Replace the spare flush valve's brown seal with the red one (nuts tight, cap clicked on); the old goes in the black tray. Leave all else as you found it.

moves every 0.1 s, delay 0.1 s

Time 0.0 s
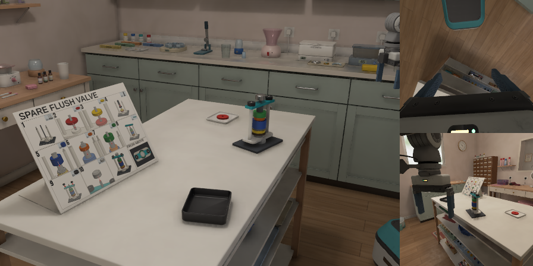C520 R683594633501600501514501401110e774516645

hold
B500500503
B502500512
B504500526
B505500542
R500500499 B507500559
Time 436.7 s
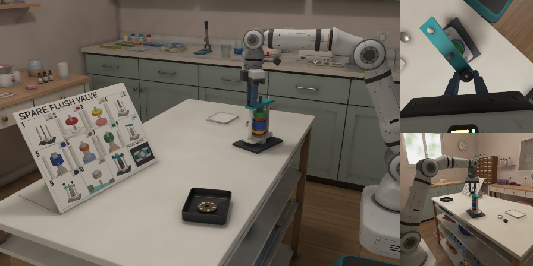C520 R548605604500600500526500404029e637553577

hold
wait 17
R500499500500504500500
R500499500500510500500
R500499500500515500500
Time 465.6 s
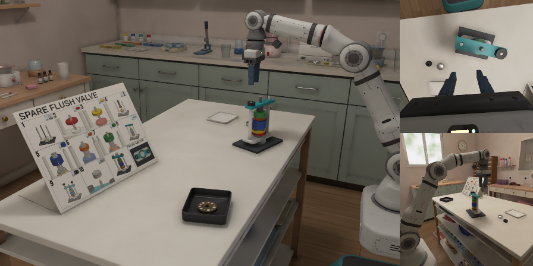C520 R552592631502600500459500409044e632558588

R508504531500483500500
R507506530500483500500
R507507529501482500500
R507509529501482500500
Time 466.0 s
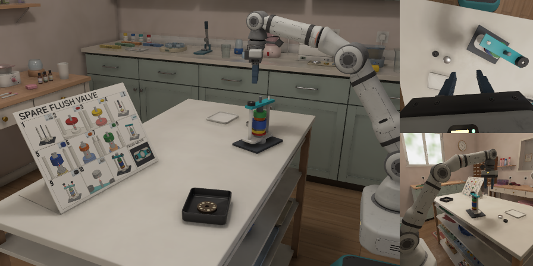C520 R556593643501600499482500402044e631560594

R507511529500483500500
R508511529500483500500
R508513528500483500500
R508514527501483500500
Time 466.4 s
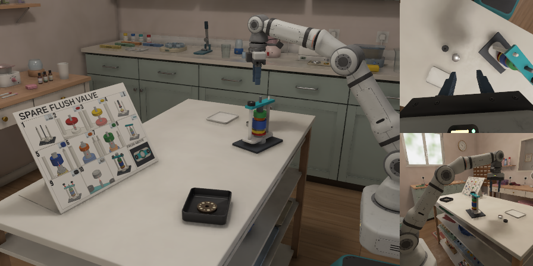C520 R559598656501600500508500400044e630563600

R508516526501482500500
R507519524500482500500
R507522522500483500500
R507524521500483501500
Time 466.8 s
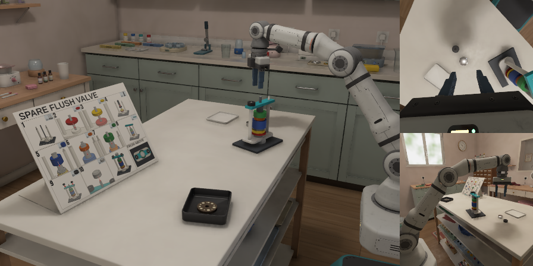C520 R562605666501600500533500406044e630565606

R507526517500483501500
R507527514501483500500
R506528512501482500500
R505528511500483500500
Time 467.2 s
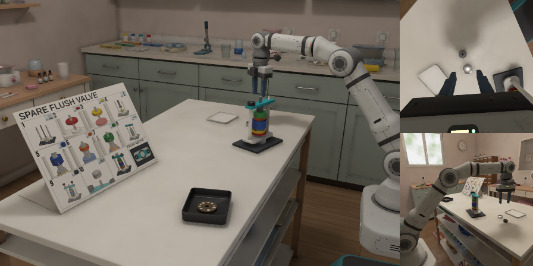C520 R565617673501600501556501417044e631566609

R504530510500486500500
R503530507501489500500
R504529505501494500500
R504529504500498500500
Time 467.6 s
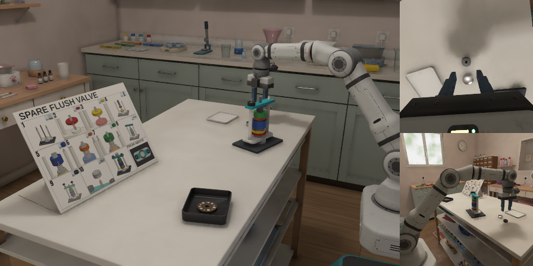C520 R567629677500600501571501429044e632567610

R502527502
R501524501
R500518500
R500514500
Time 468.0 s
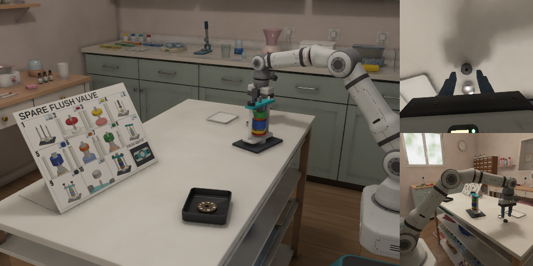C520 R568640677500600501571501430044e631568611

R500508499
hold
hold
hold
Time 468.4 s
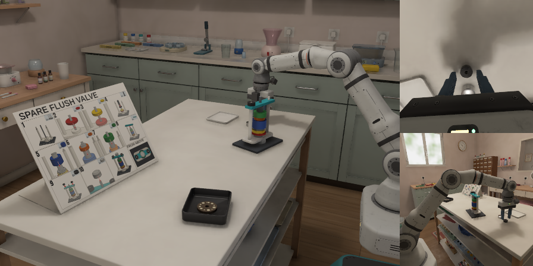C520 R568643677500600501571501430044e631568612

hold
R500502500
R500504500
R500505500
R501505500
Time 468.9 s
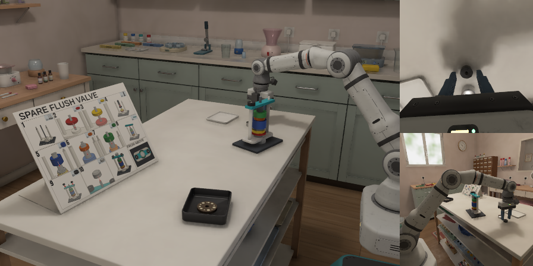C520 R567644677500600501571501430044e631568612

R501505500
R500505500
R500505500
R500503500500499501500
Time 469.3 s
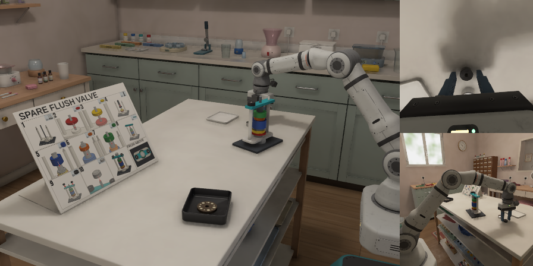C520 R568646677500600501571501430044e631569612

hold
hold
hold
R500500500500500500460
R500500500500500500460
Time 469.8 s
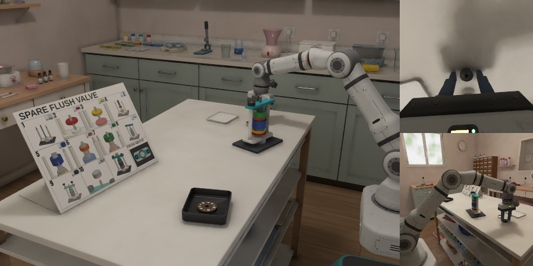C520 R568647677500600501572501430044e631568612

R500500500500500500460
R500500500500500500465
hold
hold
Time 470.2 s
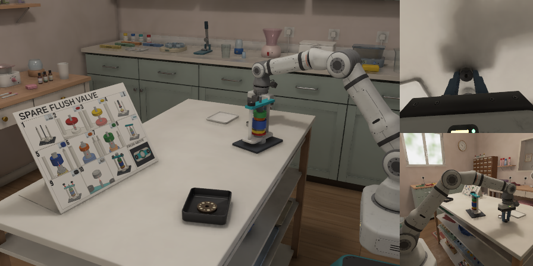C520 R568647677500600501572501430029e631568612

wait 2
R500496500
R500492500
R500489500
R500489500
R500487500
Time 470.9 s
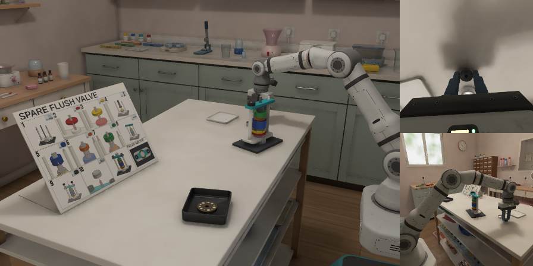C520 R568645677500600501572501430029e631568612

R500482499
R501473499
R502465498
R502460497
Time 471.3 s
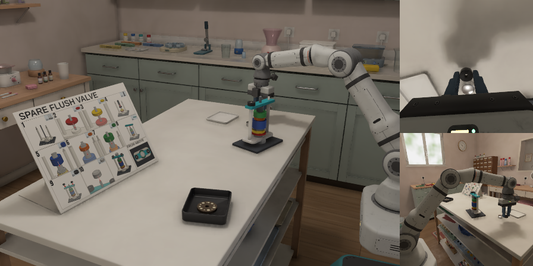C520 R567637677499600501572501430029e632567611

R502458495
R500457493
R498456492
R496456491
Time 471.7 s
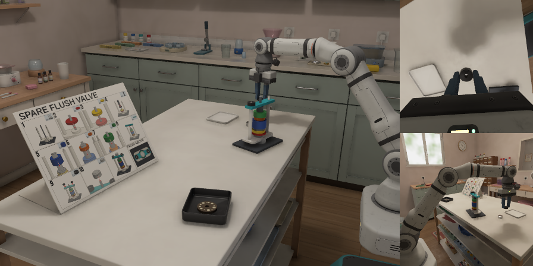C520 R568619675499600501572501430029e633565609

R496457488
R495463480
R495469472
R497474466
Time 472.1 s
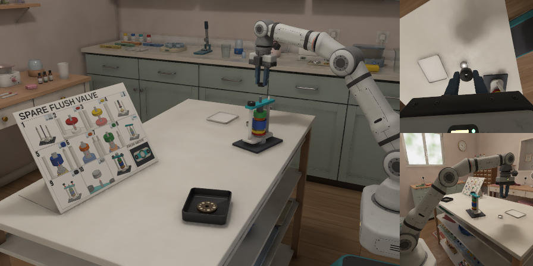C520 R566602670499600501572501430029e632565608

R499477462
R500482458
R500485456
R500490456
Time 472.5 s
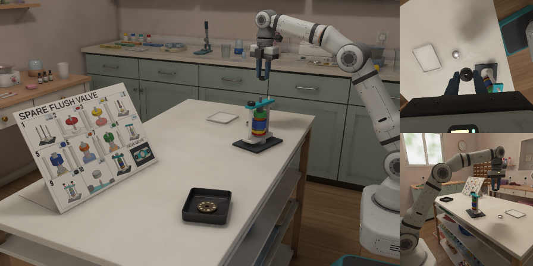C520 R565592654499600502572501430029e635559598

R501495456
R502500456
R503503458
R503508464
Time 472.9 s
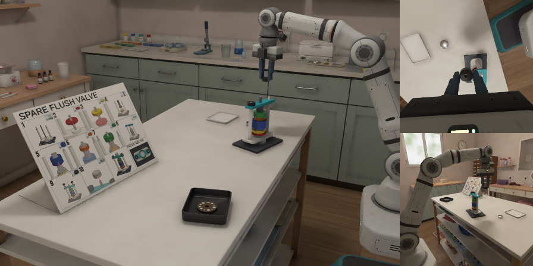C520 R566590636500600502572501430029e642553587

R503513471
R502518483
R501520493
R501518499
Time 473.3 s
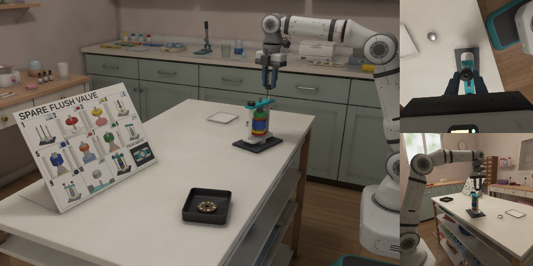C520 R567595623500600502572501430029e648549580

R501512500
R501506501
hold
R500500500
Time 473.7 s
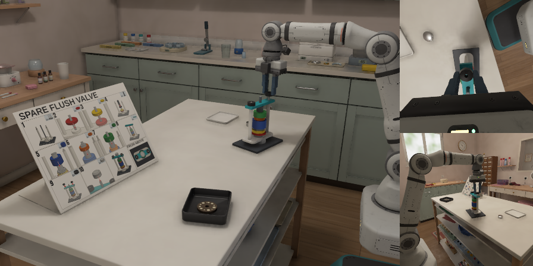C520 R567601623500600501572501430029e649549580

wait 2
R500500500
R500501500
hold
R500502500
R500502500
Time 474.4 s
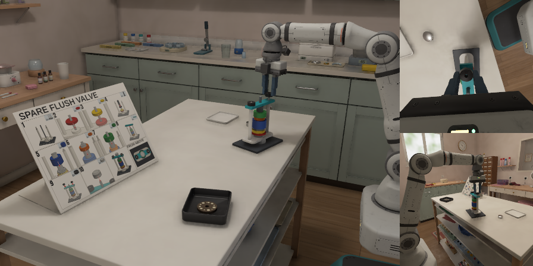C520 R567601623500600501572501430029e649549579

R500502500
R500502500
R500502500
R500502500
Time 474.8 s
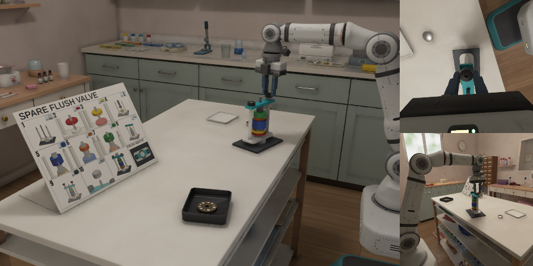C520 R567602623500600501572501430029e649549579

hold
R500501500
R500501500
R500502500
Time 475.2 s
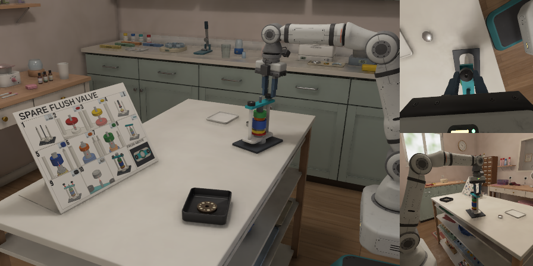C520 R567603623500600501572501430029e649549579

R499502500
hold
R499501500
hold
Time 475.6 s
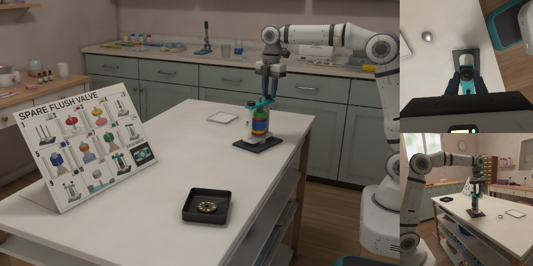C520 R567604623500600501572501430029e649549580

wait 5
R499500500500508500500
R499500500500516500500
R499500500500519500500
R499500500500519500500
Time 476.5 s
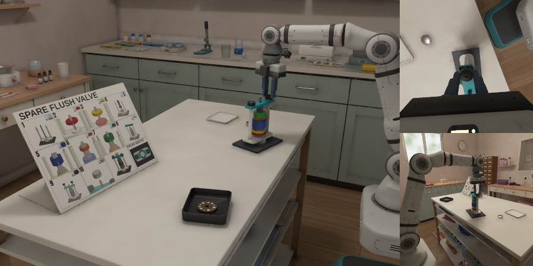C520 R567604623500600501564501423029e649549580

R499500500500519500500
R499500500500520500500
R499500500500520500500
R499500501500519500500
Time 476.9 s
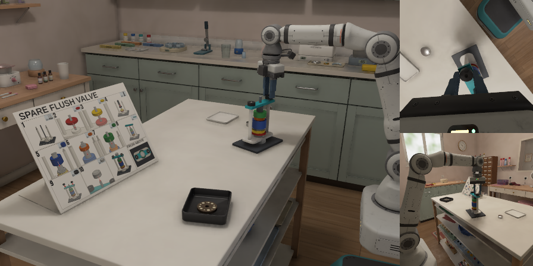C520 R567604624501600501540501408029e649549580

R499500501500519500500
R500500501500520500500
R500500501500520500500
R500500501500519500500
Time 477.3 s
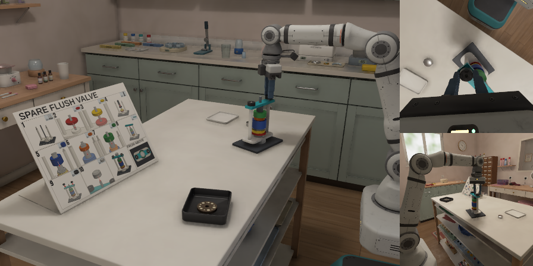C520 R567604624501600501514501401029e649549580

R500500501500519500500
R500500501500519500500
R500500501500519500500
R500500501500520500500
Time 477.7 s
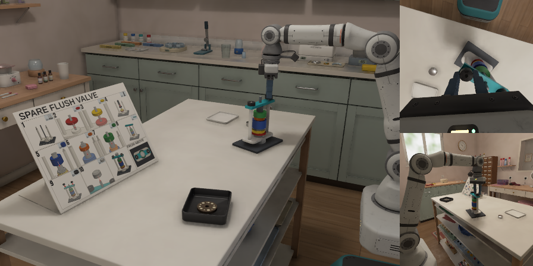C520 R567604624501600501486501401029e649549580

R500500501500520500500
R500500500500519500500
R500500500500519500500
R500500500500519500500
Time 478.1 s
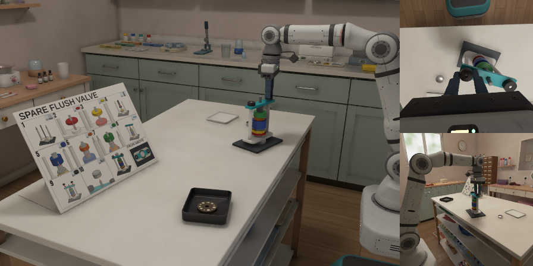C520 R567604624501600501459501409029e649549580

R500500501500519500500
R500500501500519500500
R500500501500519500500
R500500501500519500500
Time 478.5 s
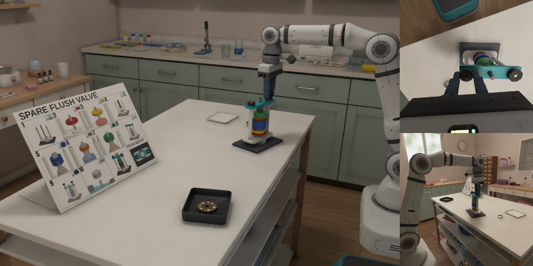C520 R567604624502600500436501423029e649549580

R501500501500519500500
R501500501500519500500
R501500501500519500500
R501500501500519500500
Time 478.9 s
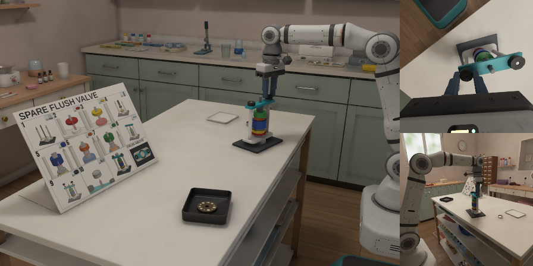C520 R567604624501600500417501444029e649549580

R501500501500519500500
R501500500500519500500
R501500501500519500500
R501500501500519500500
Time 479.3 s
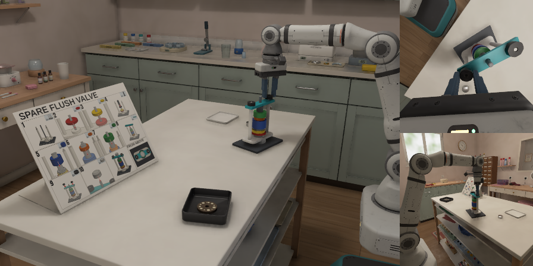C520 R567604624501600499405501468029e649549580

R501500501500520500500
R501501501500519500500
R501501500500519500500
R501501500500519500500
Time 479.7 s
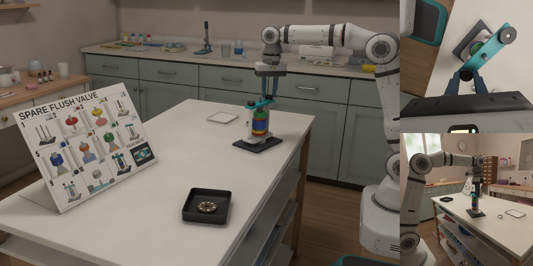C520 R567604624501600499400501496029e649549580

R501501500500519500500
R501501500500519500500
R501501500500519500500
R501501501500519500500
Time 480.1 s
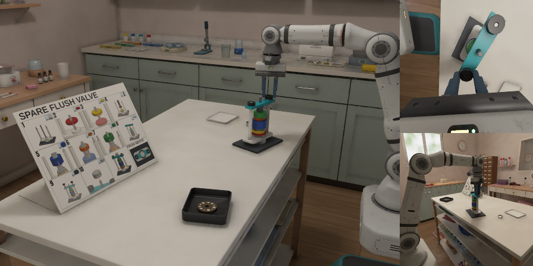C520 R567604624501600499403501523029e649549580

R501501501500519500500
R501500501500519500500
R501501501500519500500
R501501501500519500500
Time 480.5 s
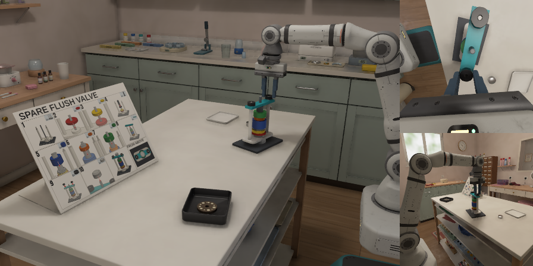C520 R567604624500600498413501549029e649549580

R501501500500519500500
R501500500500519500500
R501500500500519500500
R501500500500519500500
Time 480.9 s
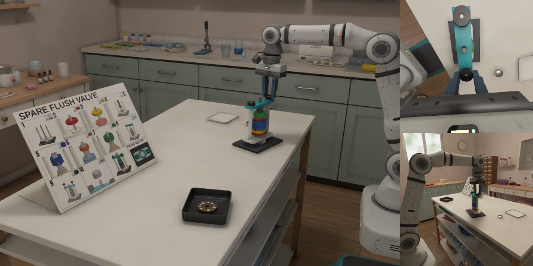C520 R567604624500600498430501571029e649549580

R501500500500519500500
R501500500500519500500
R501500500500519500500
R501500500500519500500
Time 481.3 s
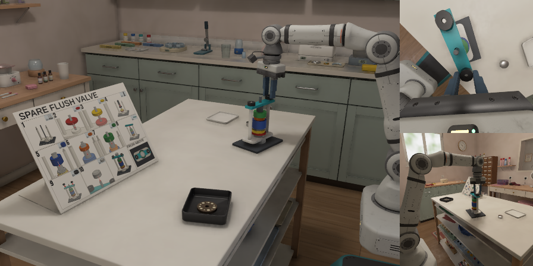C520 R568604624499600498452501588029e649549580

R501500500500519499500
R501501500500518499500
R501501500500511500500
R501501500500504500500
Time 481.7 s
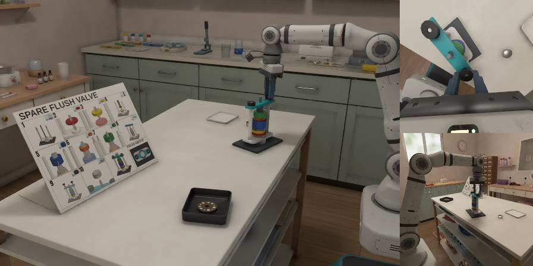C520 R568604624499600498477501597029e649549580

hold
hold
R500500500500500500500
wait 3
R500500500500500500515
R500500500500500500512
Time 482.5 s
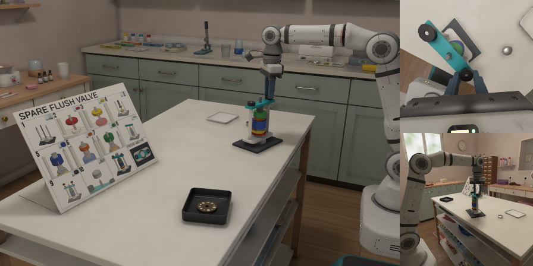C520 R568604624499600499481501598029e649549580

hold
hold
hold
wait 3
R500501500500492500500
